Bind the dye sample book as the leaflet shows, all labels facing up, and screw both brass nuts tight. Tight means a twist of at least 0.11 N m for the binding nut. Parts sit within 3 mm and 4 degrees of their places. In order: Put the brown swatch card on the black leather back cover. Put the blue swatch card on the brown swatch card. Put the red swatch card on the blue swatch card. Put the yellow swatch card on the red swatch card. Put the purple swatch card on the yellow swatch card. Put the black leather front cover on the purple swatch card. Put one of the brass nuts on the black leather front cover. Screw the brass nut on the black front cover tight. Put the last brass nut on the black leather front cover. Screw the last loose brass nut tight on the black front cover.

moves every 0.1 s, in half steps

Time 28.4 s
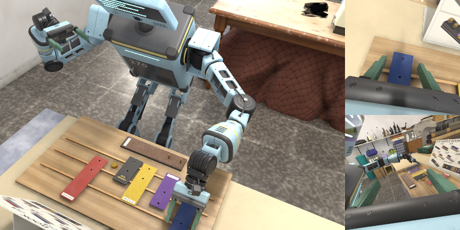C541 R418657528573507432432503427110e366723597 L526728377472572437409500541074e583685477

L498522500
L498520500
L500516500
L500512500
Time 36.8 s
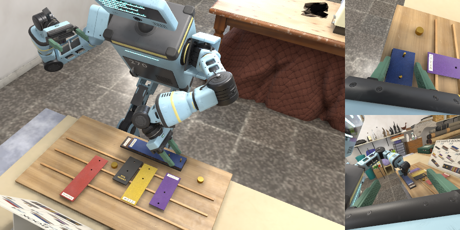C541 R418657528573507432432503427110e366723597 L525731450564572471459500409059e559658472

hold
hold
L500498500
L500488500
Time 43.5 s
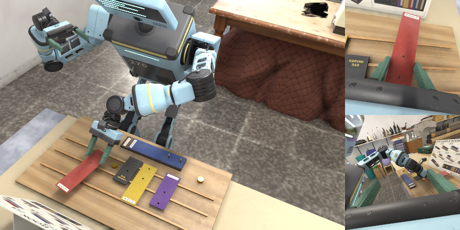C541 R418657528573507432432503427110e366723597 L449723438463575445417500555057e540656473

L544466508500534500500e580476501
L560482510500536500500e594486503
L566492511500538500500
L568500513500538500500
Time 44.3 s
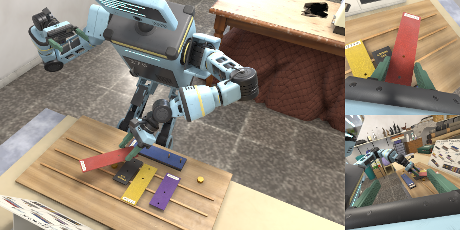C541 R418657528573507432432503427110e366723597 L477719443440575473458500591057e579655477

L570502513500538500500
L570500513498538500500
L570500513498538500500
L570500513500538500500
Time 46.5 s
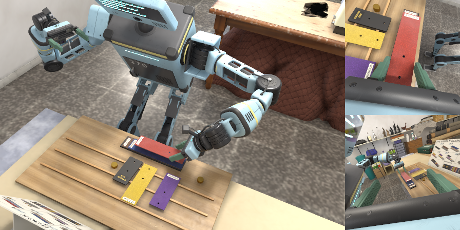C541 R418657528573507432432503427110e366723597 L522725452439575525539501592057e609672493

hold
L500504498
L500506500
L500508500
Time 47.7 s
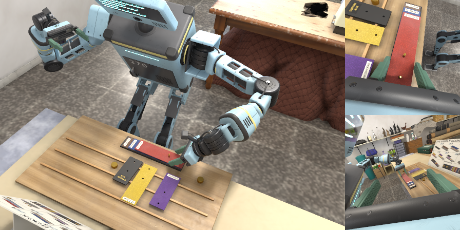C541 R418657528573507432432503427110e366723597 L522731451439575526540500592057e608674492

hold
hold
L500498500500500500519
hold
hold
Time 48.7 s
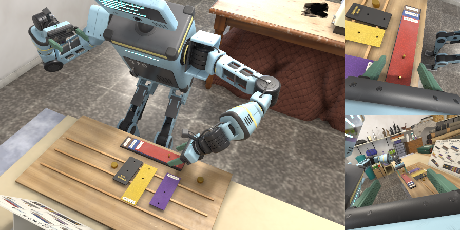C541 R418657528573507432432503427110e366723597 L522728451439575525539501592076e608673492

L494460492500488500500
L486460486500480500500
L482466482500472500500
L476472474500466500500
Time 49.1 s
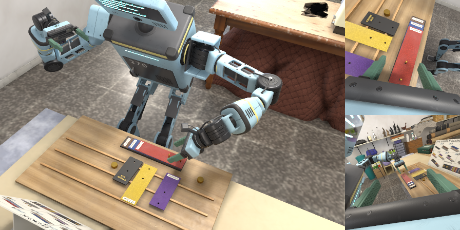C541 R418657528573507432432503427110e366723597 L520720448436575517526501597076e609671493

L472478468500462498500
L466484466500462498500e490484490
L466490464500462500500e484480492
L466494464500462500500
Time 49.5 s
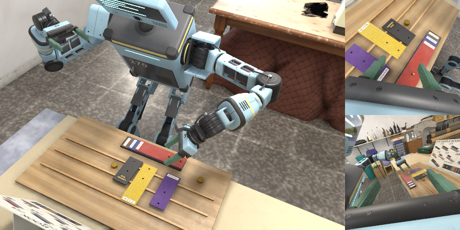C541 R418657528573507432432503427110e367723597 L513716441435576498498500600076e607668492

L466498464500462500500
L466498462500462500500
L468498462500462500500
L468498464500462500500
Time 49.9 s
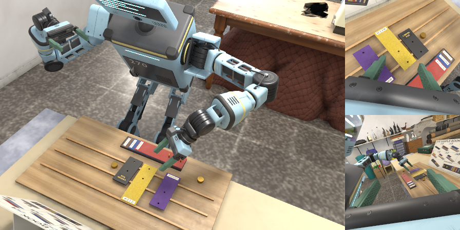C541 R418657528573507432432503427110e366723597 L506716433438576480470500595076e602665488

L468498464500462500500
L468500464500462498500
L468498462502460498500e452468476
L470500464502460500500e452470478
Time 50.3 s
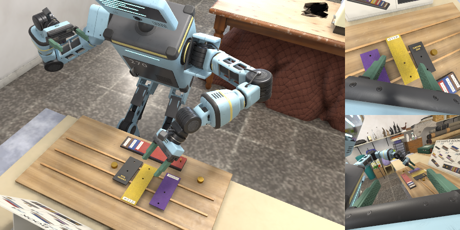C541 R418657528573507432432503427110e366723597 L499715425447577464444500583076e594659483

L470498464500462500500e450478478
L470502466500462500500e446482478
L472504466500464500500
L474506470502466500500
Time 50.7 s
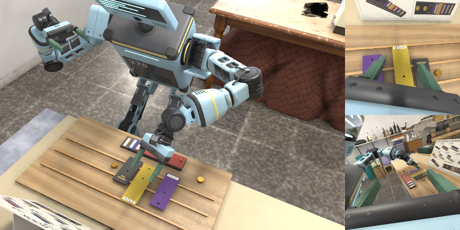C541 R418657528573507432432503427110e366723597 L492716417459577451424500565076e582655478

L478508474502468500500
L482512478500472500500
L486516484500478500500
L492516488500482500500
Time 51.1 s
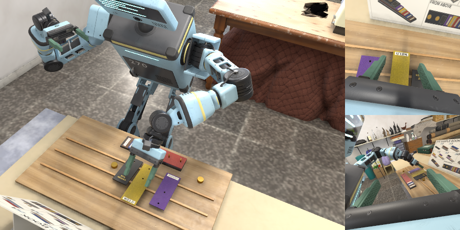C541 R418657528573507432432503427110e366723597 L488718412470577444412500548076e573656475

L496516492500484500500
L498518496
L498518498500496498500
L500512500
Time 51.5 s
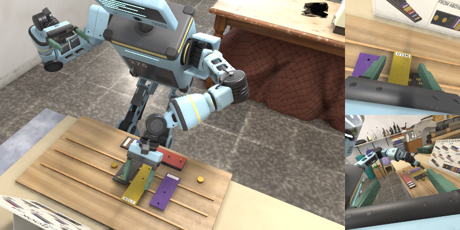C541 R418657528573507432432503427110e366723597 L488722411474577442409500541076e569657474

L500506502500500500500
hold
L500500500
L498500498500500500496
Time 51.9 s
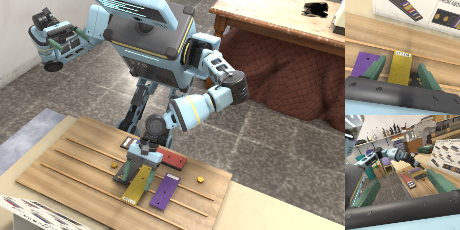C541 R418657528573507432432503427110e366723597 L488723411474577442409500541076e569657474

L496510496e490498498
L496520494
L496526492
L496530494
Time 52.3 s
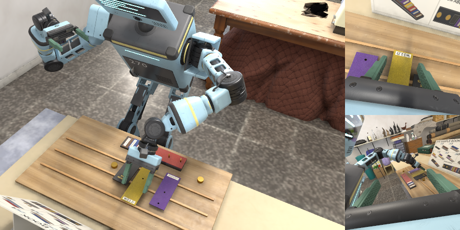C541 R418657528573507432432503427110e366723597 L487726410475577442409500541072e567658473

L496528496
L498524498
L500518500
L500516500
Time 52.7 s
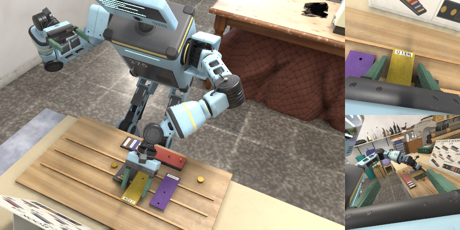C541 R418657528573507432432503427110e366723597 L486731410474577442409500541072e566662472

L500510500
L500508500
hold
hold
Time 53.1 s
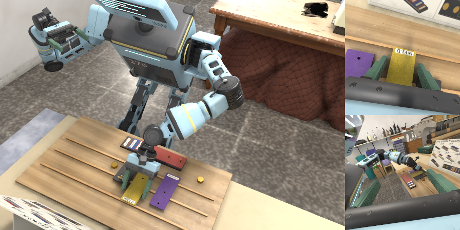C541 R418657528573507432432503427110e366723597 L486733410474577442409500541072e566663472

L500500500500500500460
L500500500500500500460
L500500500500500500460
L500500500502500500490
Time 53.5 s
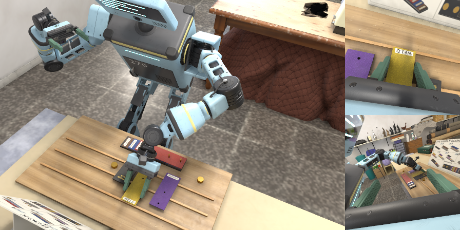C541 R418657528573507432432503427110e366723597 L486733410474577442409500541057e566663472

L500500500502500500490
L500502500500500500490
hold
hold
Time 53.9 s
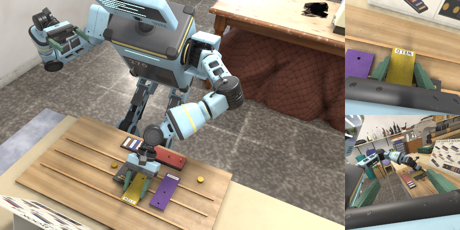C541 R418657528573507432432503427110e366723597 L486733410474577442409500541057e566663472

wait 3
L502500500
L506500498
L512500494
L514500494
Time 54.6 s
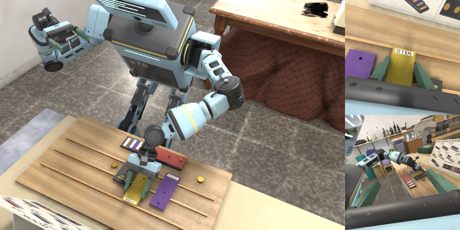C541 R418657528573507432432503427110e366723597 L488733409474578442409500541057e567663472

L512500494
L508500496
L506500496
hold
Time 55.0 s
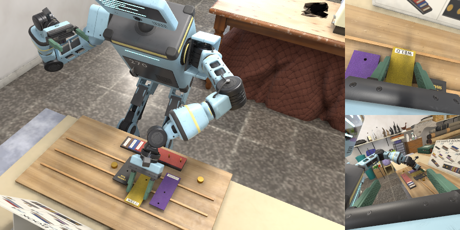C541 R418657528573507432432503427110e366723597 L490733408474578442409500541057e568663472

L500500500
hold
L500500500500500500515
L500500500
hold
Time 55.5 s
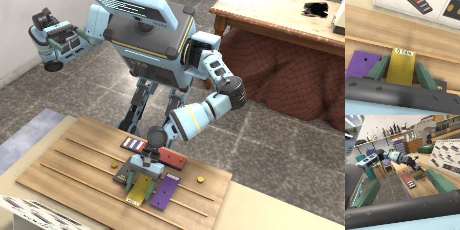C541 R418657528573507432432503427110e366723597 L490733408474578442409500541072e568663472

hold
L500498500
L500488500e496486502
L500474504
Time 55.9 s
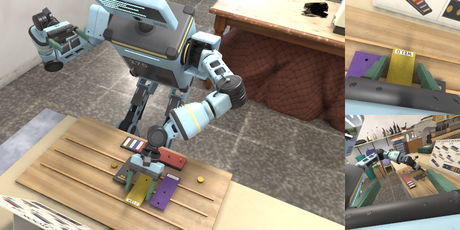C541 R418657528573507432432503427110e366723597 L490731408474578442409500541072e568662473

L504462514
L514460528
L522470546
L528486560
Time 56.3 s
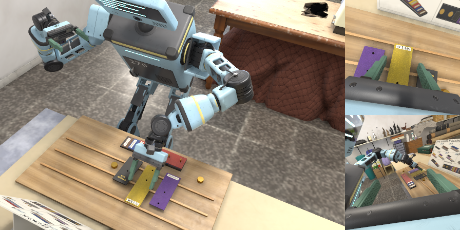C541 R418657528573507432432503427110e366723597 L493724416474577442409500541072e574658475

L528498562
L524502556e540512512
L520502548e534516510
L518502538e528508510
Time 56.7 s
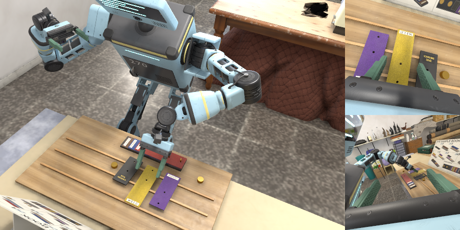C541 R418657528573507432432503427110e366723597 L498724427474577442409500541072e583659478

L514502530
L510502522
hold
hold
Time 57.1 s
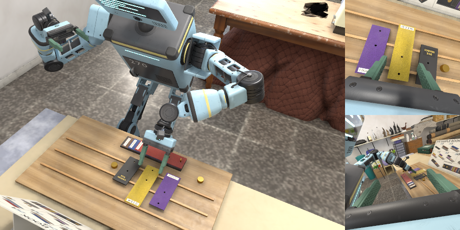C541 R418657528573507432432503427110e366723597 L500724431474577442409500541072e586660479

L500500500
hold
L500502500
L498512494
L498522488
L498526488
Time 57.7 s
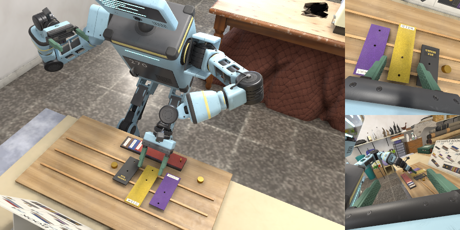C541 R418657528573507432432503427110e366723597 L500727430474578442409500541072e586661479

L498526490
L498524496
L500520498
L500514500500498500500
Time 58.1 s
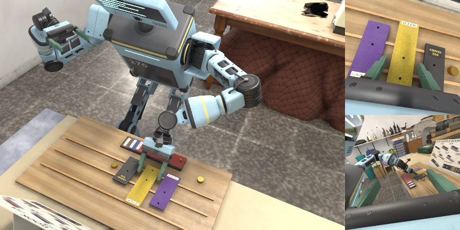C541 R418657528573507432432503427110e366723597 L499732429474578442409500541072e584664478

L500510500500498500460
L498506500500500500460
L498502500500500500460
L498500502500500500460
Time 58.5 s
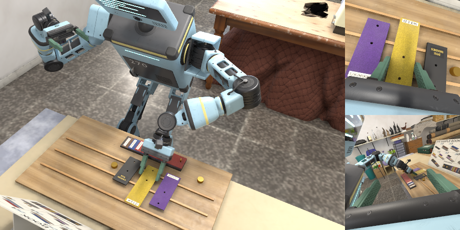C541 R418657528573507432432503427110e366723597 L499733428475578442408500540057e584664477

L498500502500500500490
L500500500500500500490
L500500500500500500490
hold
hold
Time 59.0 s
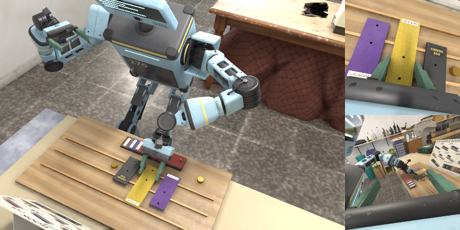C541 R418657528573507432432503427110e366723597 L499733429475578442408500540057e584664477

L500488500e498486502
L500476500500502500500
L498472500500508500500
L498474502500516500500
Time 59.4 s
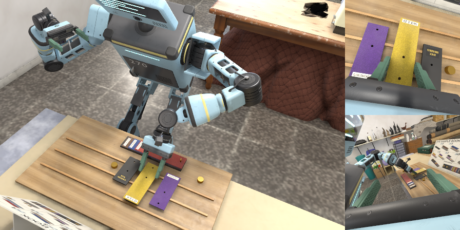C541 R418657528573507432432503427110e366723597 L499729429473578443410500544057e585662478

L498474502500524500500
L500474504500530500500
L504474508500536500500
L508474512500538500500e544508522
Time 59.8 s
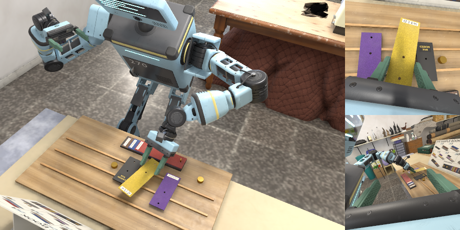C541 R418657528573507432432503427110e366723597 L499723430460578451423500564057e590660481

L512478516500538502500
L516484518500538500500
L520486520498540500500
L522492520500540500500
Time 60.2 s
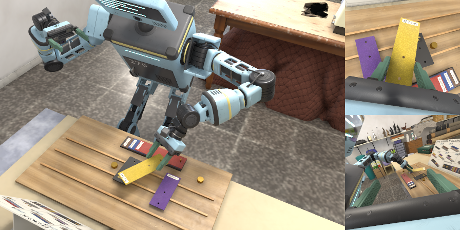C541 R418657528573507432432503427110e366723597 L503720434448578465444500583057e599662486

L522496522500540500500
L522500522500540500500
L524502524500540500500
L524500522500540500500
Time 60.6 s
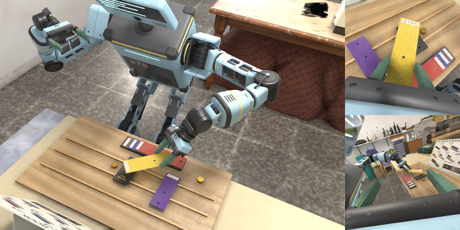C541 R418657528573507432432503427110e366723597 L508720439440578482471500596057e605666490

L524500522498540500500
L524500524498538500500
L524500524500538500500
L524500522500540500500
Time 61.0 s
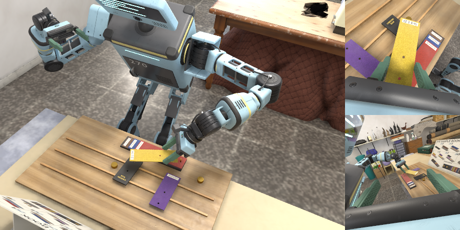C541 R418657528573507432432503427110e366723597 L513720444437578499499500600057e608669492

L524502522500540500500e502502500
L526502522500538500500e500500498
L524506520500534500500e498500498
L520508518500530500500
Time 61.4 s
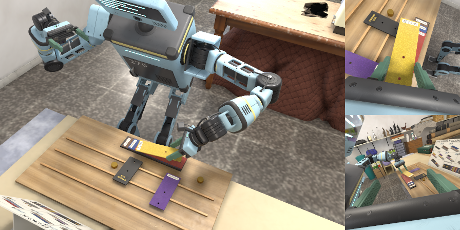C541 R418657528573507432432503427110e366723597 L518720449439577516526500597057e608669493

L516508514500526500500
L514510512500522498500
L510512508500516498500
L508514508500510500500
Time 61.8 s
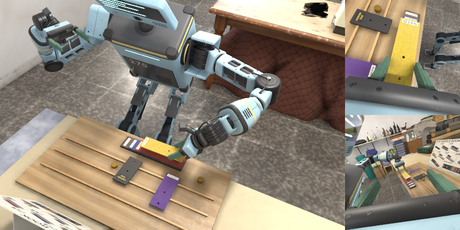C541 R418657528573507432432503427110e366723597 L521723451442578525540500592057e607670492

L506516504500506500500
L504516502
L500510500
hold
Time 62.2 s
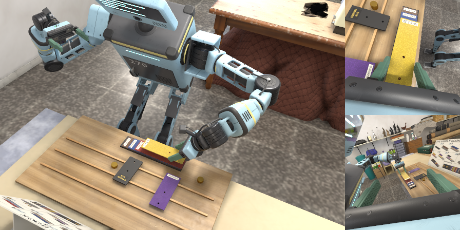C541 R418657528573507432432503427110e366723597 L521725452443578526541500591057e607671492

hold
L500500498
L500502498500498500500
L500502498
L500504500
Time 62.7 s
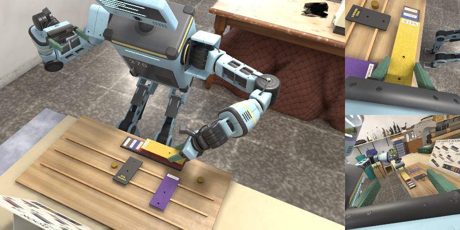C541 R418657528573507432432503427110e366723597 L521725451442578526540500591057e607671491

L500506500
L500508500
L500510500
L500514500
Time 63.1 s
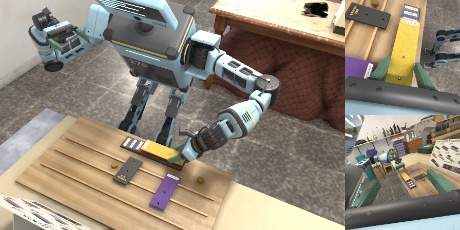C541 R418657528573507432432503427110e366723597 L521727451442578526540500591057e607672491

L500516500
L500516500
L500512500
L500508500
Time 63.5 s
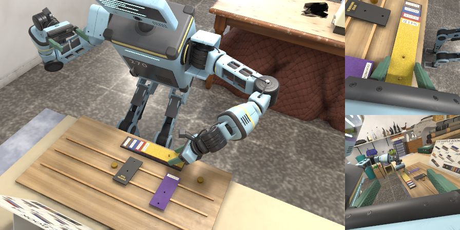C541 R418657528573507432432503427110e366723597 L521730451442578526540500591057e607673491

hold
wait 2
L500498500500500500519
hold
hold
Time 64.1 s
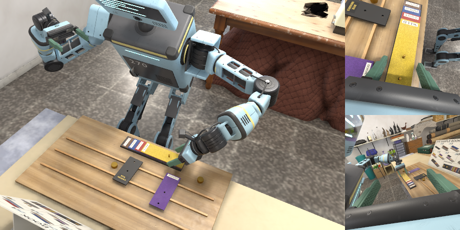C541 R418657528573507432432503427110e366723597 L521730451442578526540500591076e607673491

hold
L500498500
L500486500
L500474498
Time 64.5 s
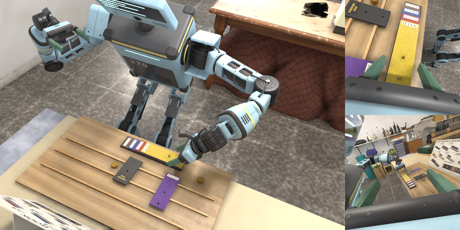C541 R418657528573507432432503427110e366723597 L521729451442578526540500591076e607672491

L498466496500494500500
L496462490500488500500
L496464484500478502500
L494470480500470502504
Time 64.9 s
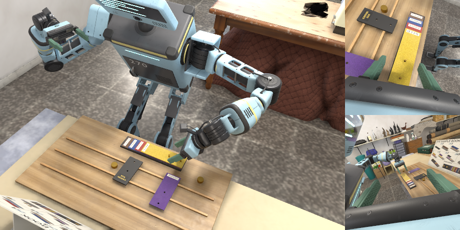C541 R418657528573507432432503427110e366723597 L521721449439577518529500596076e608671493

L492476474500466502500
Re498500500 L490478468500464502500e506486506
L490484462500462502500
L490486460500462502500
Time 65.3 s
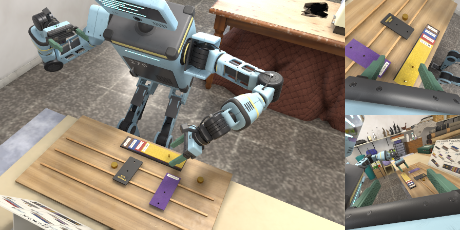C541 R418657528573507432432503427110e366723597 L519717443436577503506500600080e610669494

L490492460500462502500
L490494460500462500500
L490496458500462500500
L490498458500462502500
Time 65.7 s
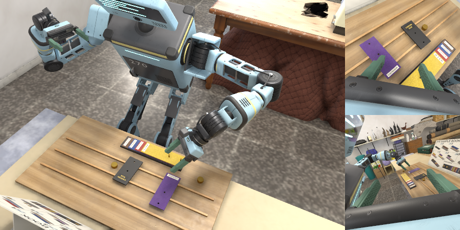C541 R418657528573507432432503427110e366723597 L516716433438576483474500597080e609668493

L492500458500462502500
L492498458498462502500
L492498458498462502500
L492498460500462502500e480480486
